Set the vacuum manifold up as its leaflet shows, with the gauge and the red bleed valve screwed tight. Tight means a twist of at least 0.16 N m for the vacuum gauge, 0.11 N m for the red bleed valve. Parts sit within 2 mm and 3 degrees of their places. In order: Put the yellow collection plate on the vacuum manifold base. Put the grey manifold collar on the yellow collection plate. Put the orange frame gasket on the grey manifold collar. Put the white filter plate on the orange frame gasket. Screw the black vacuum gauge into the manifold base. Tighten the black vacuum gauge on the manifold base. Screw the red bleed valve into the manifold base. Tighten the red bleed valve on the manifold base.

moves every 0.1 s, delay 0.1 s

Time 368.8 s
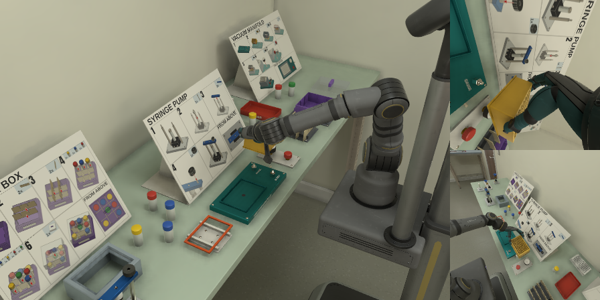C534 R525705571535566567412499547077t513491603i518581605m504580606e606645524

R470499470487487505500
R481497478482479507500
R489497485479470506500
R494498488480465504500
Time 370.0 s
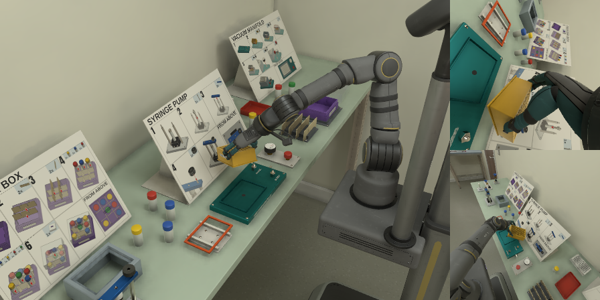C534 R511706553480586547410504456077t513491603i518581605m504580606e613643570

R504503497505457503500
R504503497506457504500
R504504498505457505500
R505504498505457506500
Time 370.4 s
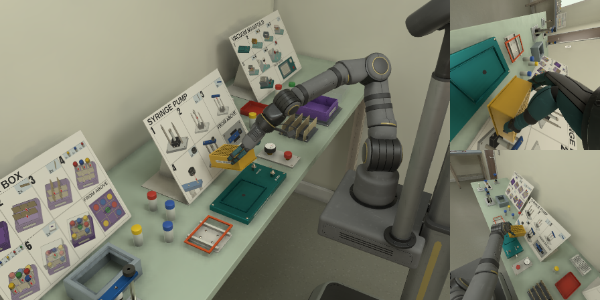C534 R511707551459583537439505421077t513491603i518581605m504580606e614655590

R505504499504457507500
R505504500504457508500
R505504500503457508500
R505505501502457508500
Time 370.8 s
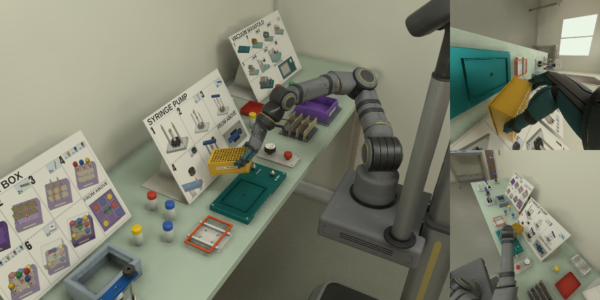C534 R512708550439578515485507401077t513491603i518581605m504580606e611675606

R505505501501457508500t500512502i499486501
R505506501500457508500
R505506502499457507500
R505506502499457507500
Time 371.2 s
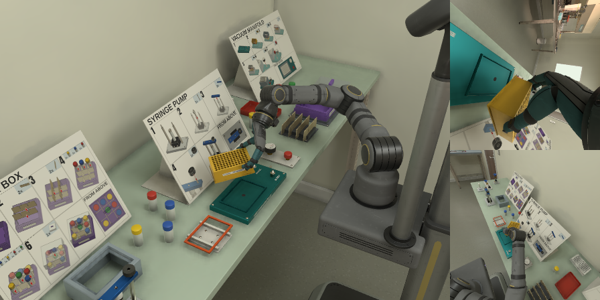C534 R513710549432572485530508405077t513491603i518580605m504580606e604693611

R505506502499457506500e465527491
R506507502499457505500
R508510502499459504500
R510514501499463503500
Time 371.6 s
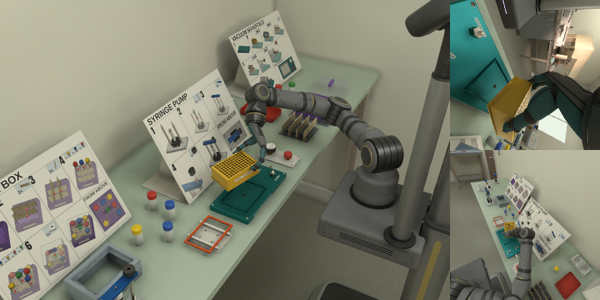C534 R515712548442568455568510428077t514491603i518580605m504580606e594702609

R511520501499474502500
R512522500
R509518500
hold
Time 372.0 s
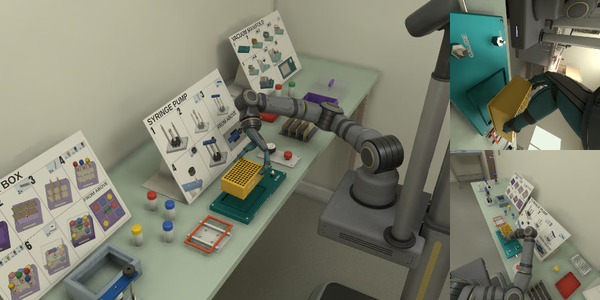C534 R519717548455566439585511449077t514491603i518580605m504580606e588706606

Rt498512502
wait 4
R501499501
hold
hold
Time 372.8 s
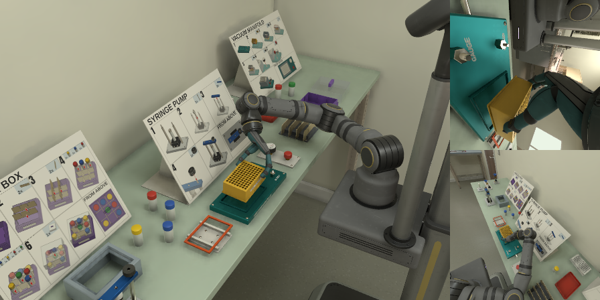C534 R520719548456566439586511449077t513491603i518580605m504580606e589707607

hold
hold
R500503498500500502500
R499507497499500503500
R499509497
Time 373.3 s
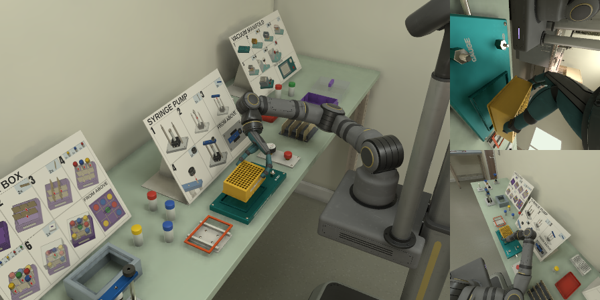C534 R520720548455566439585512449077t513491603i518580605m504580606e590707607

R499509498
R500509500500500501500
R500510500
R500510501
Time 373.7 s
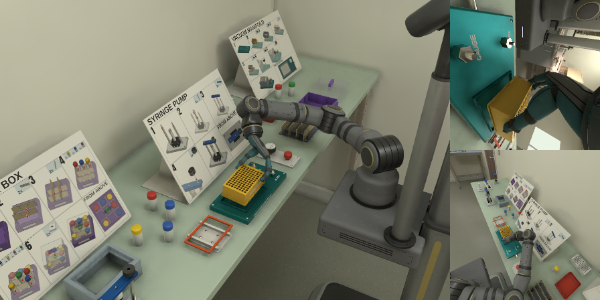C534 R520722547454564439585513449077t513491603i518580605m504580606e590709607

R500509500
R500506499
R499503498
R498501497
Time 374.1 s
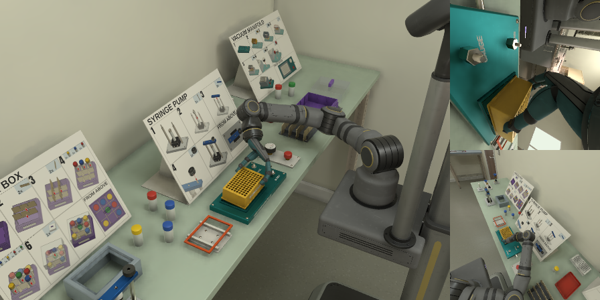C534 R520725547454564439585513449077t513491603i518580605m504580606e591710607

R498501497
R499502498499500501500
R500503500497500502500
R501504501496500502500
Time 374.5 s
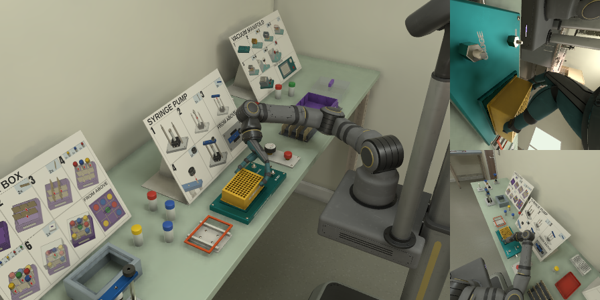C534 R519726546454564439585513449077t513491603i518580605m504580606e590710607

R501504502496500502500e504512500
R502503501t497513502i500485501
R503502500498500501500
R504501499
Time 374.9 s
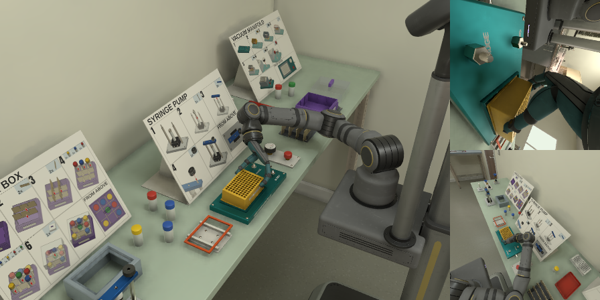C534 R519727546452561437585513449077t512491603i518580605m504580606e591713607

R504500499
R503500500499500499500
R501501501498500497500
R500502502497500495500
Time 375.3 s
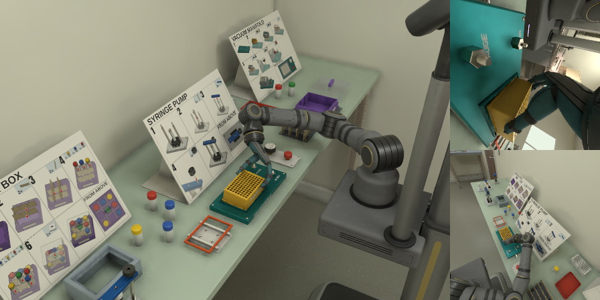C534 R520727546452560436585513449077t511491603i519580605m504580606e592714607

R499502502497500495500t501513502
R498502501497500496500
R498501501
R499501501
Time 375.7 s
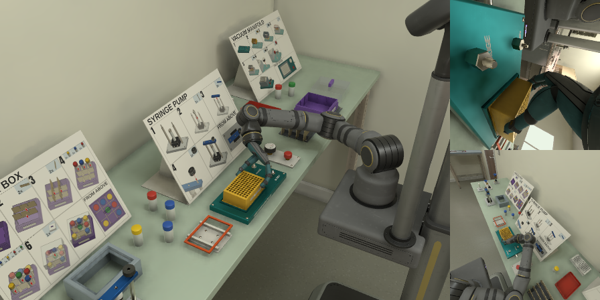C534 R520728547455561434585507449077t512491603i519580605m504580606e591715607

hold
hold
hold
R500499500501500500500t500509502i499489501m500494500
Rt500503501i500496501m500498500
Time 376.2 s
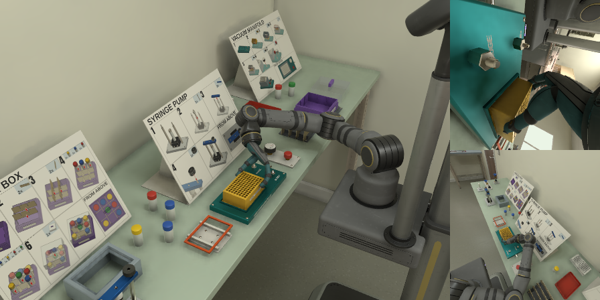C534 R520728547456561434586506449077t512491603i518580605m503580606e591715606

R500498500t500499500i500501500m500501500
R500495500i500501500m500502500
R500486500t500499500i500502500m500502500
R500475500500501499500t500499500i500502500m500503500
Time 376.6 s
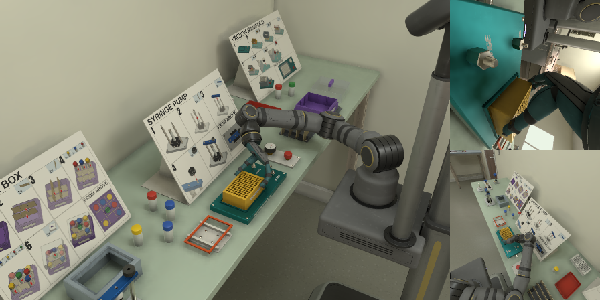C534 R520728547456561434586506449081t512488602i518582605m503581606e591715606

R498463500500508495500t500497499i500506499m500506500
R494455499501516489500t500495497i500510497m500511498
R484454497502525483500t500497498
R474460495503531479500t500499499m500505498e491465496
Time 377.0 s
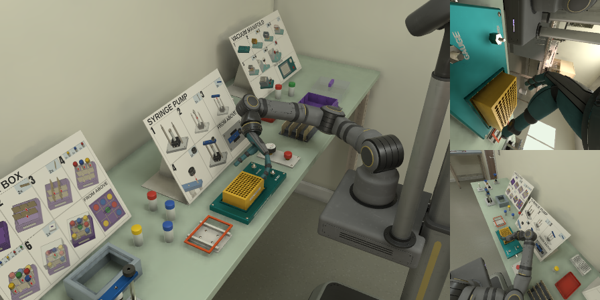C534 R519719547455563437582503444081t512485602i518589604m503588605e590710607

R463471493504535477500t500501500m500502499e485466491
R456481492504537476500
R452489492504538475500
R450493491504538475500i499500500
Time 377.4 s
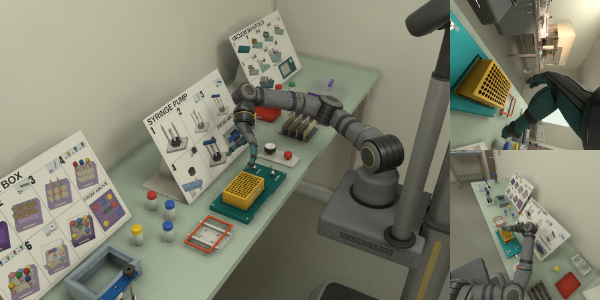C534 R508709545453579459553488416081t512485601i518593602m503594603e586699605

R450496489504538475500
R450498485504538476500
R452501480505538476500
R455503474505538476500
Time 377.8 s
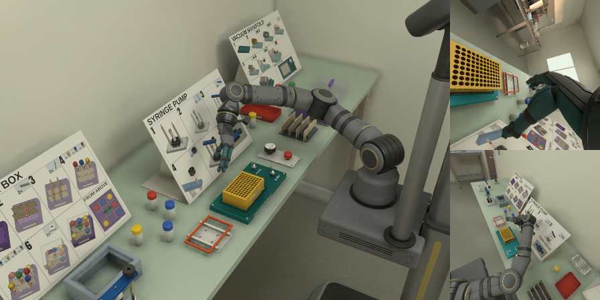C534 R495708543463590478518483403081t512485601i517593602m503594603e578688597

R460504468505538476500
R464505463504538476500e469483449
R470506463504536478500e472489449
R475506466504532481500
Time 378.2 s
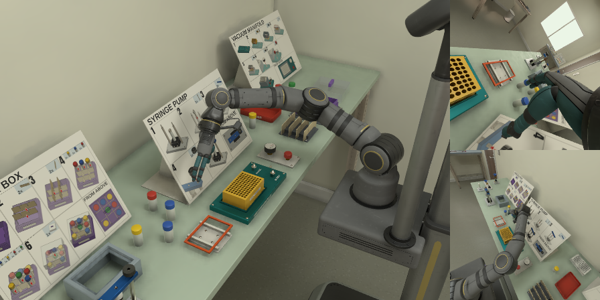C534 R481710533486599495470491405081t512485601i517593602m503594603e568681583

R484505476503522487500
hold
hold
hold
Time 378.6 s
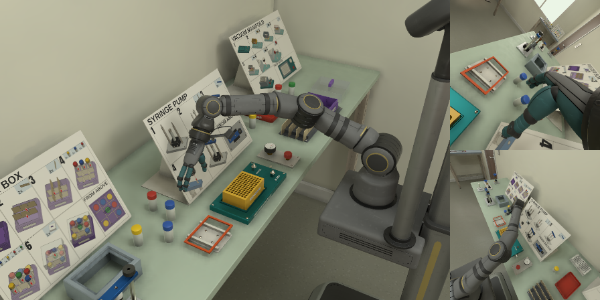C534 R477711525500600500448500415081t512485601i517593602m503594603e562680570

hold
R500500501
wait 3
Re501493497
Re503486493
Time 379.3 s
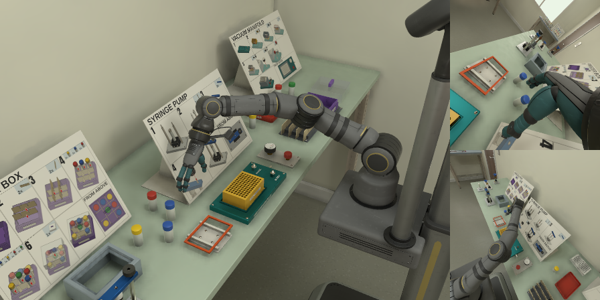C534 R476711525500600500447500415081t512485601i517593602m503594603e562680569

Re505481490
Re506478486
Re505480484
Re505481483
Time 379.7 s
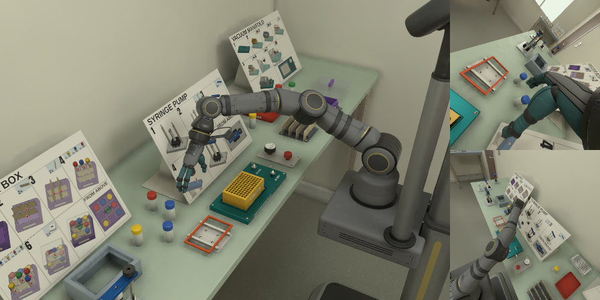C534 R476712525500600500448500415081t512485601i517593602m503594603e563675567

R500499501e504484482
Re504485481
Re502487480
Re503489479
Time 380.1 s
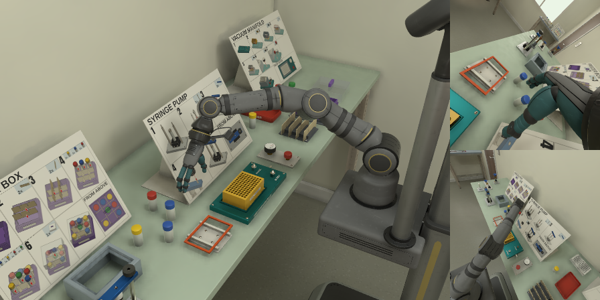C534 R476712525500600500447500415081t512485601i517593602m503594603e565670562

Re502491479
Re502493479
hold
hold
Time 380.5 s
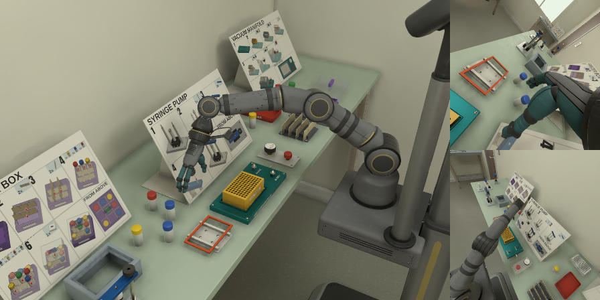C534 R476712525500600500447500415081t512485601i517593602m503594603e566666555

Re500498493
hold
hold
hold
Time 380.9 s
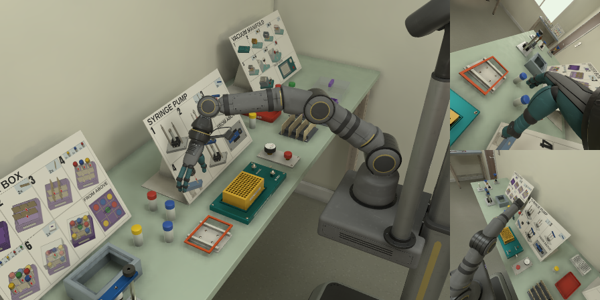C534 R476711525500600500447500415081t512485601i517593602m503594603e566666553

hold
hold
B501506500
B502516500
B504530500
